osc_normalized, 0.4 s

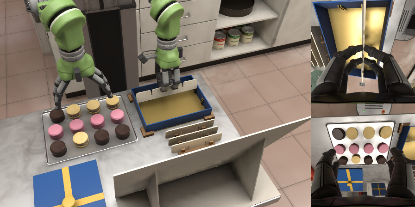R 400 -131 1011, 0 0 -100, -4 100 0, 126, tips 18 -74 147, 18 74 147, -18 74 147, -18 -74 147. L 365 135 945, 16 -1 -99, -99 -4 -16, 0, tips 18 6 146, 18 -6 145, -18 -6 145, -18 6 145. Base. Camera 1014 -100 1630, -64 19 -75, 28 96 1

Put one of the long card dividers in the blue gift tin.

[0.000, 0.000, 0.000, 0.000, 0.000, 0.000, -1.00, 0.000, 0.000, 0.000, 0.000, 0.000, 0.000, 0.000, 0.000, 0.000, 0.000, 0.000, 0.000, 0.051, 0.004, -0.016, -0.014, 0.312, 0.002, 0.99, 0.000, 0.000, 0.000, 0.000, 0.000, 0.000, 0.000, 0.000, 0.000, 0.000, 0.000, 0.000, 0.000, 0.000, 0.000]
